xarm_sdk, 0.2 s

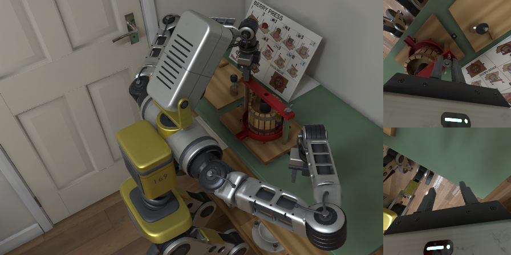R 330 -271 151, 0 0 -100, 69 -73 0, 58. L 460 201 202, -1 1 -100, 80 60 0, 20. Base. Camera -283 -771 1198, 31 62 -72, 85 -52 -9
right.set_servo_cartesian([330.2, -270.9, 151.2, -179.9, -0.1, 43.5])
right.set_gripper_position(451)
left.set_servo_cartesian([460.2, 201.2, 202.1, 179.9, -0.6, 126.6])
left.set_gripper_position(155)
base.move(0.0, 0.0, 0.0)

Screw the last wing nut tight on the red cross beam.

right.set_servo_cartesian([330.3, -271.2, 150.9, -179.8, -0.1, 43.5])
left.set_servo_cartesian([461.6, 201.3, 203.1, 180.3, -0.2, 99.2])
left.set_gripper_position(0)
